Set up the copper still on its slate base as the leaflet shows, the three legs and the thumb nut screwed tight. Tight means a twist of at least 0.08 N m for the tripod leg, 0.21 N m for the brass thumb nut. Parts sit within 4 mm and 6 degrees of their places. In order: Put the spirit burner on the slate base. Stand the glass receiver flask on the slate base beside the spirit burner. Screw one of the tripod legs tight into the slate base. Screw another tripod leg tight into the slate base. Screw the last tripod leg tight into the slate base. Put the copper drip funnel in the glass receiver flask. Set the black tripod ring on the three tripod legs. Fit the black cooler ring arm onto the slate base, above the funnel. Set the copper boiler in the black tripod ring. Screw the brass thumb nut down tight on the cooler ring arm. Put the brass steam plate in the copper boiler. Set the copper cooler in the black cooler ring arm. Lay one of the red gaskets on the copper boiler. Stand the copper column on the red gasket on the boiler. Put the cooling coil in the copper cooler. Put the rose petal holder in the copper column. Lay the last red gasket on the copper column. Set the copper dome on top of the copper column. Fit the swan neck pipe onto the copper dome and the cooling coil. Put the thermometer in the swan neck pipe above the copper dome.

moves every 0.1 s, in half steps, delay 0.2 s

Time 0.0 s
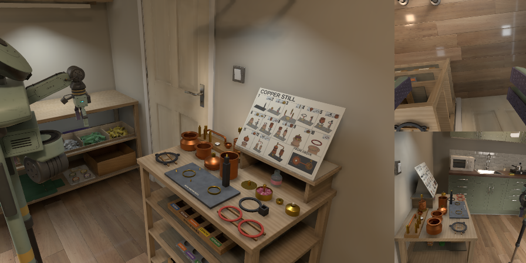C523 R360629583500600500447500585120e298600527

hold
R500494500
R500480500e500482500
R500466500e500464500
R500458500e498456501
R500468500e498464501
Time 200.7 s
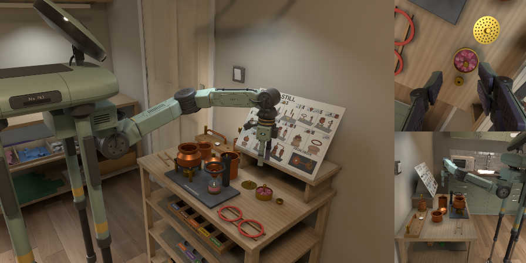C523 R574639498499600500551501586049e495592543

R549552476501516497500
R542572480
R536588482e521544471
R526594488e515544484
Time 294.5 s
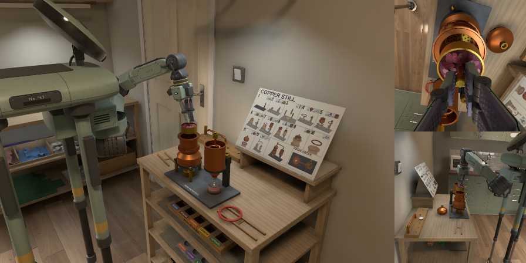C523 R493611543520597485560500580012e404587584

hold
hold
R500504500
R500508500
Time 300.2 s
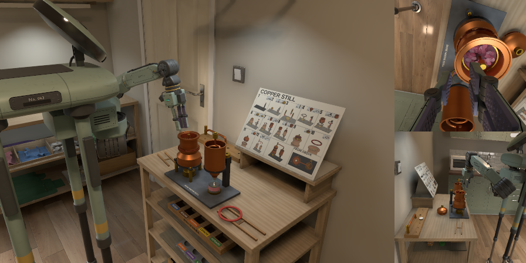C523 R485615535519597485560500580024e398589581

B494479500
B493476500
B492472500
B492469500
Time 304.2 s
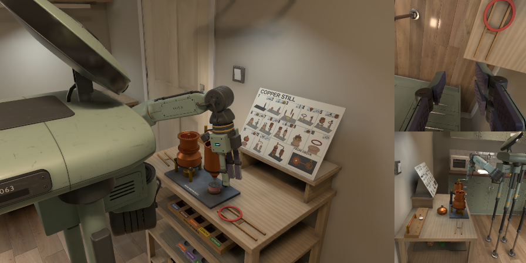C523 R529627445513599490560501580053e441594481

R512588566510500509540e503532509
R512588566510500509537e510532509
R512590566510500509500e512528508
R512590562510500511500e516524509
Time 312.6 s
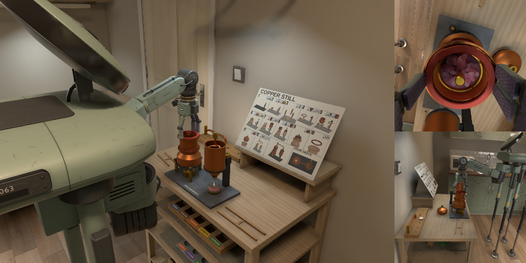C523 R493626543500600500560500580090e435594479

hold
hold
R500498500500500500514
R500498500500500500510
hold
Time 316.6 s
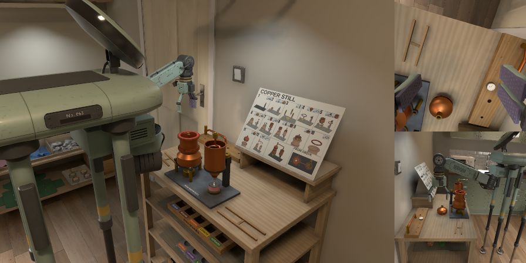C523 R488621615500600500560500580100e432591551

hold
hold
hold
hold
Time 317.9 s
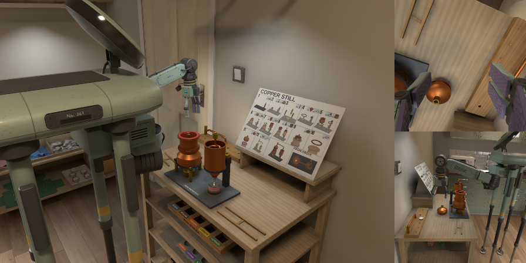C523 R499627598509600497545499589064e424593549

R559546418494476485500
R557546419494474483500
R556546420494474483500
R549544431494474485500
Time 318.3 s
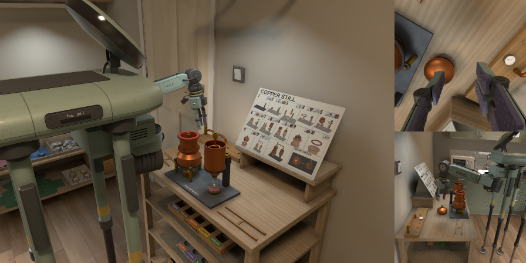C523 R510635583519598495530499595043e419599548

R542546442494476485500
R533550456496484489500
R524554466
R515548477
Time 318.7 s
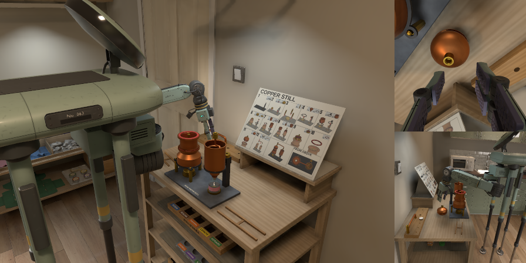C523 R520645569529596497513500599043e416606549

R507534489
R501516497
hold
hold
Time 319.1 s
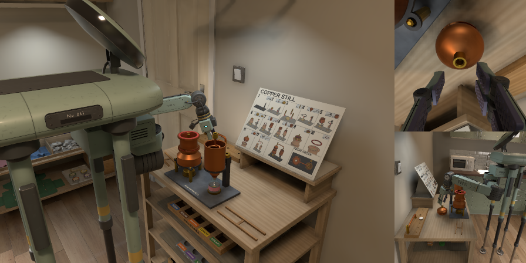C523 R523654565531595496511500599043e417610549

R500500500
R500502500
R500514500
R500526500
R500534500e493512498
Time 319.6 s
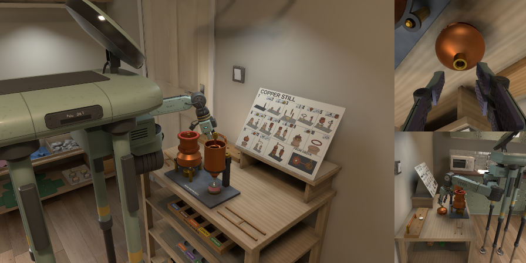C523 R523654565531595496511500599043e416611549

R500536500
R498526501
R500514500
hold
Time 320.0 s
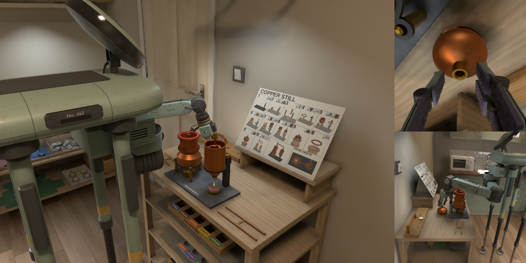C523 R523661566531595496511500599043e416614549

hold
R500500500500500500468
hold
hold
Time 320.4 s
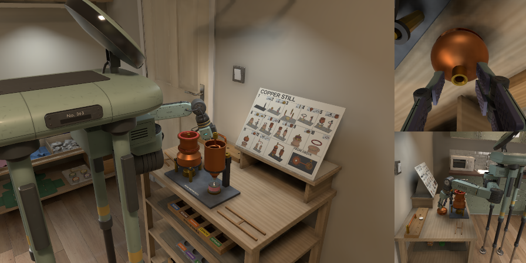C523 R523662566531595496511500599042e416614549

hold
hold
hold
hold
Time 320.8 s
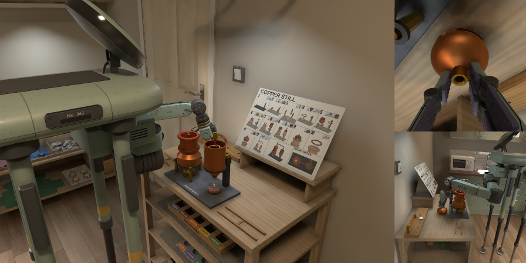C523 R523662566531595496511500599020e416614549

hold
hold
hold
R500486500
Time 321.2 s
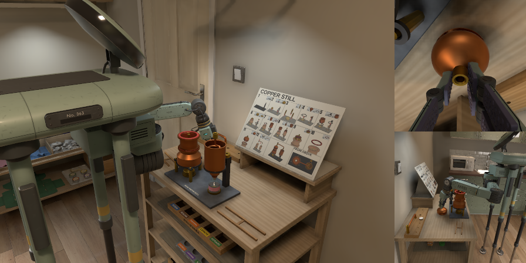C523 R523662566531595496511500599020e416614549

R500470500
R500442500
R499418498e506454498
R497400499e505446496
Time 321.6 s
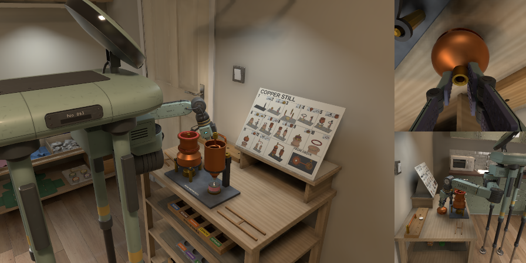C523 R522658565531595496511500599020e416612549

R497388499e509442495
R494388496e511446494
R493390494e510446492
R491390493500498500500e509446490
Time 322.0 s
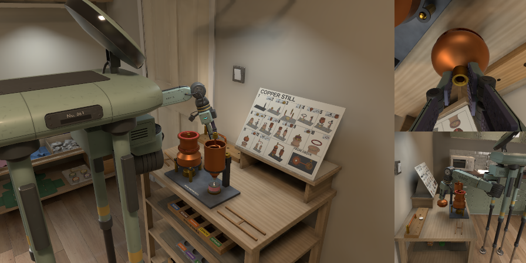C523 R522636565531595496511500599020e418600548

R488390490500494500500e505444485
R479406482500486500500e494450479
R470428477500480500500e479458472
R456450467500474500500e461466463
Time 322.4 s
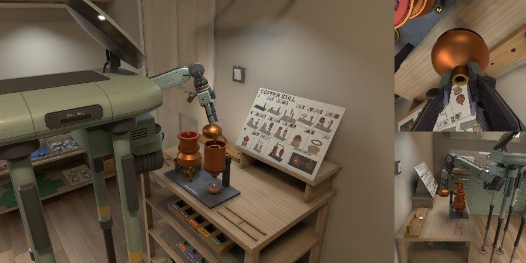C523 R520614563531595497508500600020e419589545

R444466459500470500500e445474456
R434474450500466500500e436478447
R428474443498464501500e433480440
R431478447498464501500e439482439
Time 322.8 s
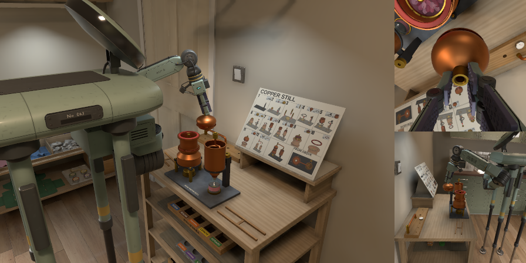C523 R510604556531595504488499599020e408582536

R441486456498466501500e452498456
R455506465498476501500e466524483
R468524478498486501500e475534494
R483532489
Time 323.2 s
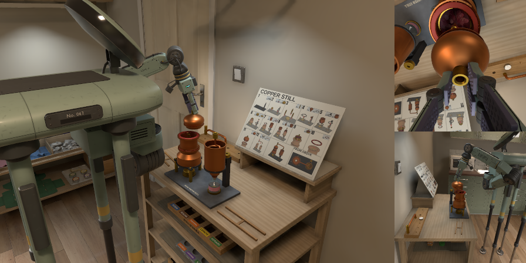C523 R496600545529595512464500593020e397583527

R492528495
R497516497
hold
R500500500
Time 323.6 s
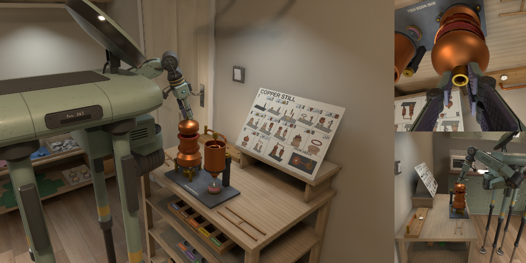C523 R493606543528595512460500592020e395587526

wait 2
R500504500
R500508500
R500510500
R500510500
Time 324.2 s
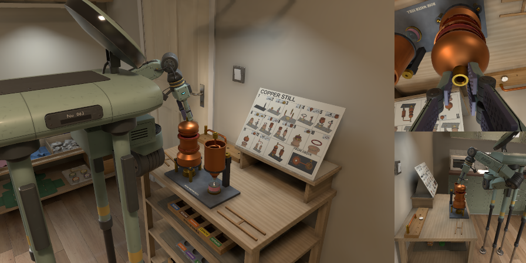C523 R493607543528595512460500592020e394588526

R500510500
R500510500
R500510500
R499510498
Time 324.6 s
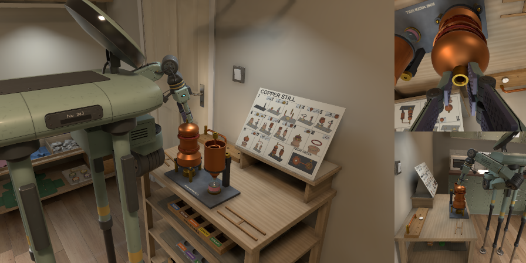C523 R493609543528595512460500592020e394589527

R500508500
R500506500
R500498500
hold
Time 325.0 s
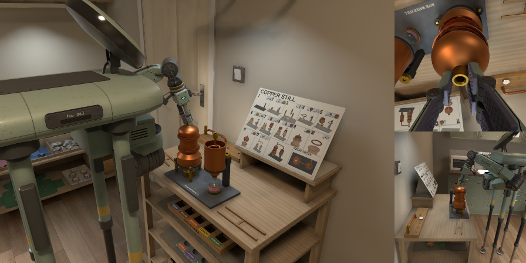C523 R493611543528595512460500592020e394590527

hold
hold
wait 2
R500500500500500500515
R500500500500500500513
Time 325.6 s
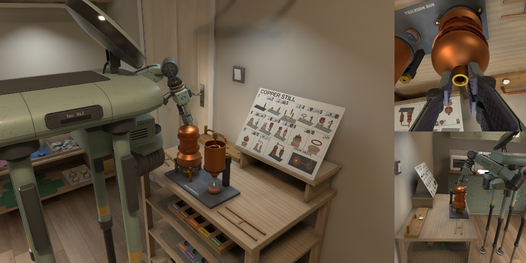C523 R493611543528595512460500592020e394590527

hold
hold
hold
hold
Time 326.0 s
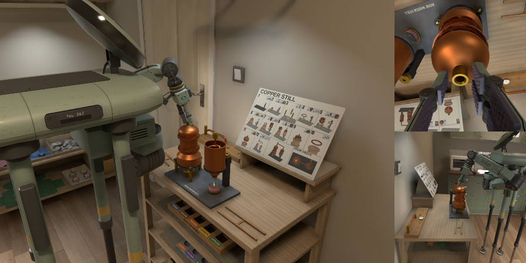C523 R493611543528595512460500592035e394590527

hold
hold
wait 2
R500488500
R501474504
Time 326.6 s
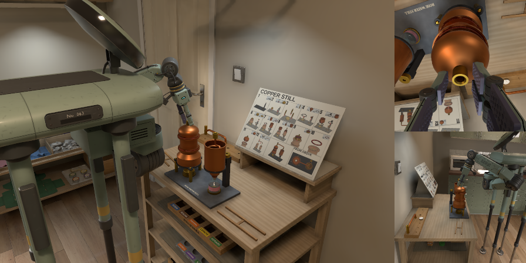C523 R493611543528595512460500592033e394590527

R506458515
R510452528
R513466536503504501500e526476512
R515486539503510503500
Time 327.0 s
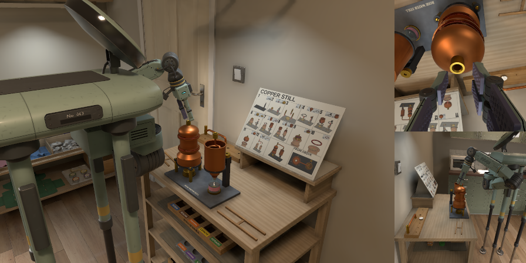C523 R494603546528595512461500592033e397586528

R517504545507520506500
R519514553509528507500
R524528566512534508500e532518535
R528540577512534510500e535520536
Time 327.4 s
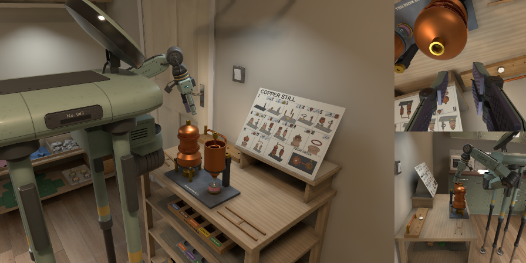C523 R498603555526596512473495596033e403586534

R529546585512534510500e540524539
R531548591512534508500e542528538
R532550593514534508500e541530536
R533550590514534508500e542526533
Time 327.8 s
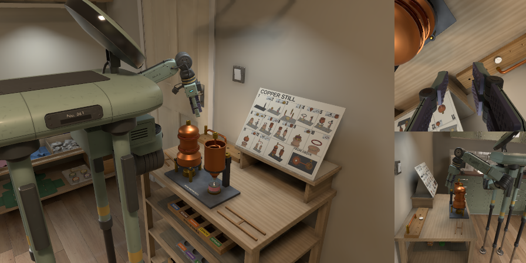C523 R504612573523597513499487599033e412591542

R534552592514534508500e543526531
R535552594515534507500e545526528
R533550594516534503500e542532527
R533550594517534500500e539532524
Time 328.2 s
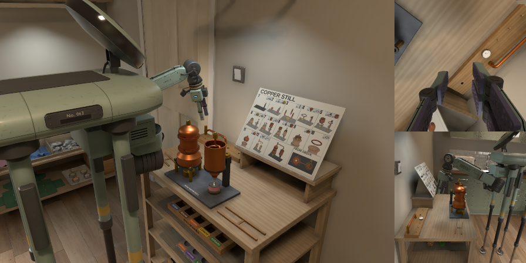C523 R511623592521597516525479595033e421597549

R533550594517534500500e537530520
R535550594517534500500
R534548592517534500500
R533548590517534500500
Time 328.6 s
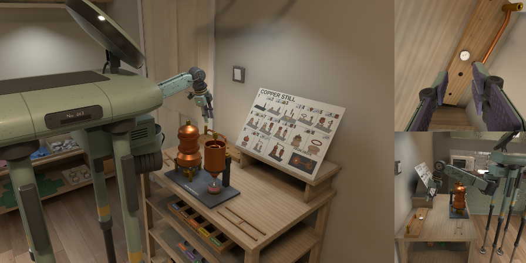C523 R518633612524595520548471583033e431603554

R531546583516534498500
R526542571516534498500e538524511
R520536554515528499500e525518506
R517532545513522500500
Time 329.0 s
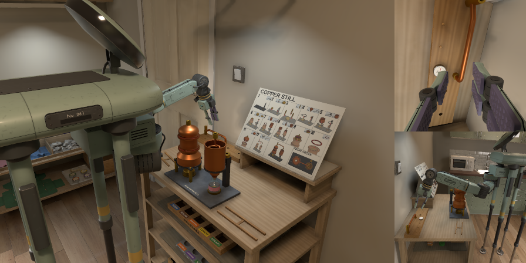C523 R525644630530593523568462562033e441610557

R515542539508512499500
R512552538
R509546524
R504534511
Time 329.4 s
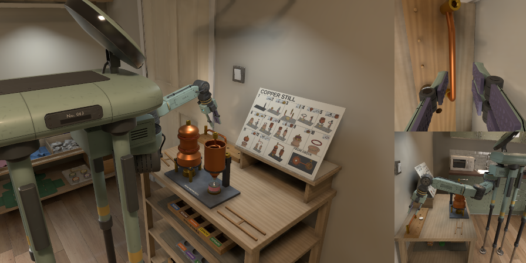C523 R528652638532592524573460555033e447614558

R501516502
hold
hold
hold
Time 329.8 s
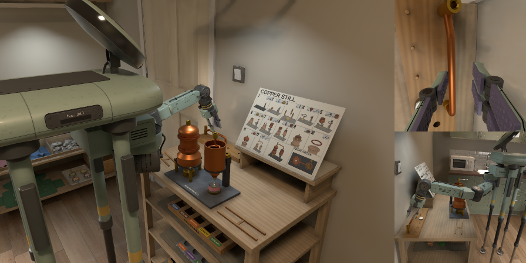C523 R528657639532591524573460555033e448617559

R501512502
R501526502
R503538501
R502538499e496514500
R500528500
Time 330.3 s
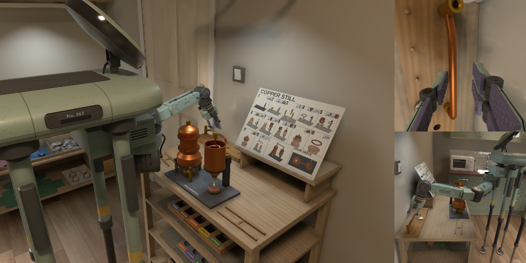C523 R528661639532591525573459555033e448620559

R498514501
hold
hold
R500498500500500500467
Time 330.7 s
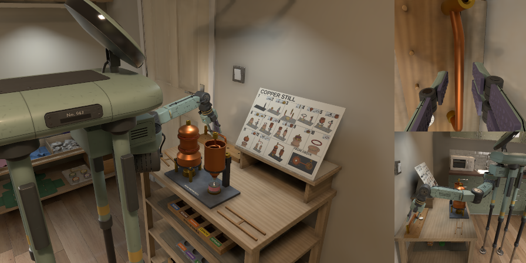C523 R528665639532591525573459555033e447621559

hold
hold
hold
hold
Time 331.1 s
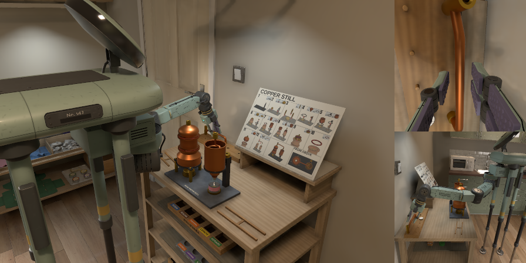C523 R528665639532591525573459555024e447621558

hold
hold
hold
hold
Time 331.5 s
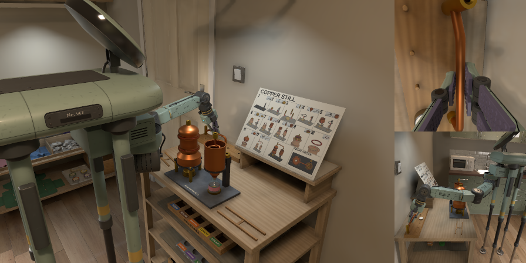C523 R528665639532591525573459555011e447621559

hold
R500488500
R499470498
R499442485
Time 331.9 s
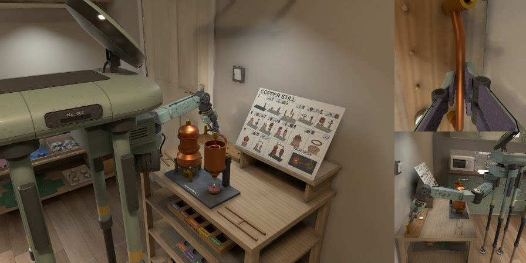C523 R528665639532591524573459555010e447621559

R495424468
R487420443e455462493
R484426423500500500500e438464487
R481436409e432468483
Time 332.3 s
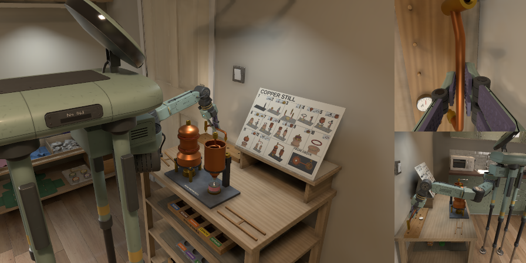C523 R527650633532591525572459555010e442615558

R481440403
R481444403
R481446403
R482446404e456470480
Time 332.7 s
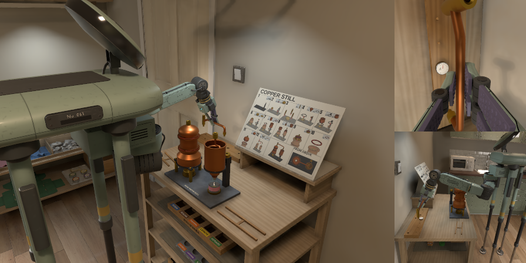C523 R523637613532591526572459555010e428609554

R480444401498500501500
R480444401
R481444403
R483444402e471466479
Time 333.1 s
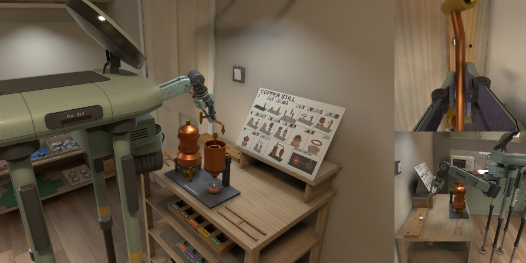C523 R520627595532591526572459555010e419603549

R483444402e475462477
R480444401498498501500e476462477
R480444401e482464479
R481444403e486462480
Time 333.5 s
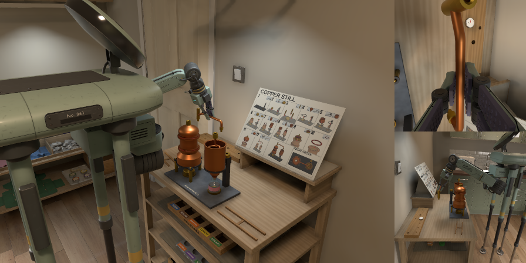C523 R516616574532591526572459555010e414595545

R482442400e488462479
R483444402e492458477
R482444400e492458477
R481446403e494460479
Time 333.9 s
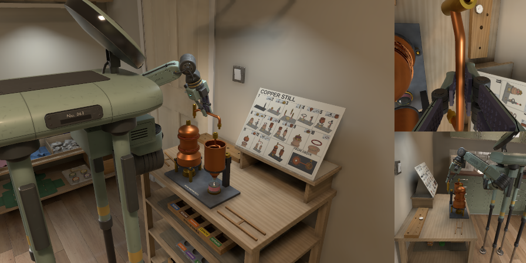C523 R512604553532591526572459556010e411587540

R481452403e498460477
R485472414
R486492428e506492500
R492512456497500499500e505510509
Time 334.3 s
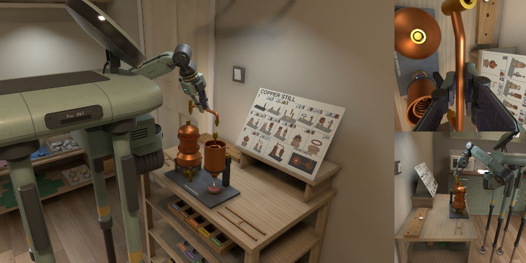C523 R507593531532591526572459556010e410579535

R497522480
R500516494
hold
hold
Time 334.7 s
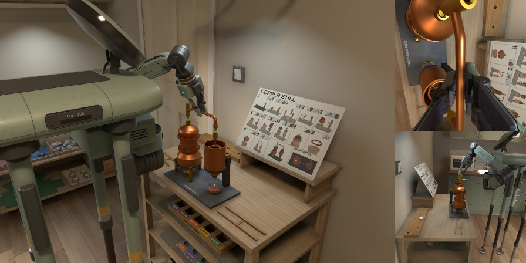C523 R506596525532591526572459557010e410581536

hold
R500500500
R500504500503500497500
R500508500
R500508500
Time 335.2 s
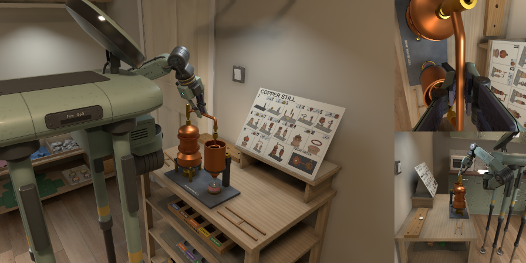C523 R506597525533591526571458556010e410581537

R500510500
R500510500
R500508500
R500508500
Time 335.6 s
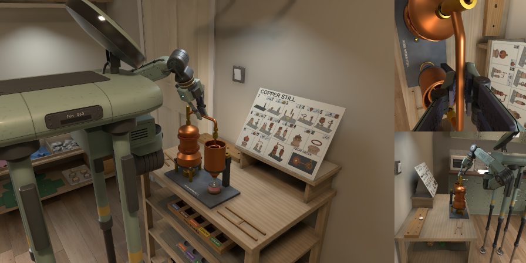C523 R506599525533590526571457556010e410583537

R500510500
R500510500
R500508500
R500506500
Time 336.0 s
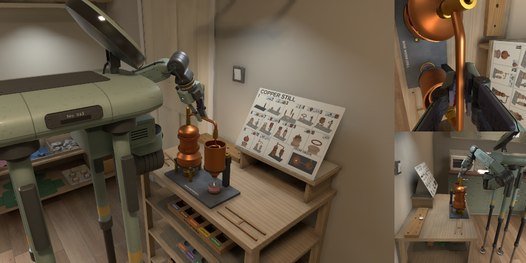C523 R506601525533590527571457556010e409584537

R500508500
R500500500
hold
hold
